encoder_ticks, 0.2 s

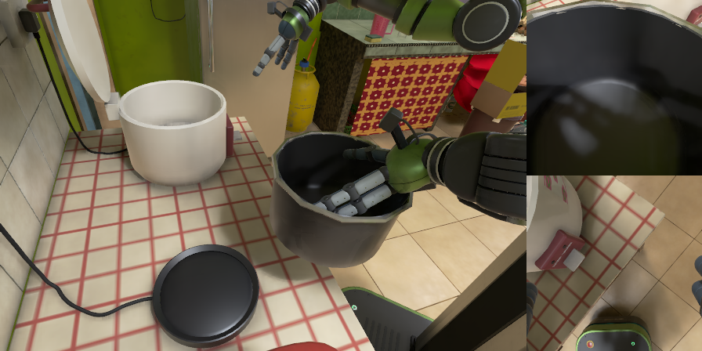R joints 9 10 89 50 -85 77, 608 -198 228, 38 11 -92, -2 -99 -13, 126, tips 0 -75 146, 12 74 147, -12 74 147. L joints -5 -46 120 65 -41 36, 329 144 207, 78 0 -63, 0 -100 0, 126, tips 0 85 140, 12 -87 141, -12 -87 141. Torso joints 826. Camera 296 524 507, 30 -71 -64, -89 -44 8
2155,2161,3066,2619,1077,2923,126,0,-75,146,12,74,147,-12,74,147,1993,1525,3410,2785,1584,2454,126,0,85,140,12,-87,141,-12,-87,141,826

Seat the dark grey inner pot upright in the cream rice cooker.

2155,2161,3066,2619,1077,2923,126,0,-75,146,12,74,147,-12,74,147,1987,1516,3453,2748,1574,2505,126,0,124,98,12,-111,115,-12,-116,110,826
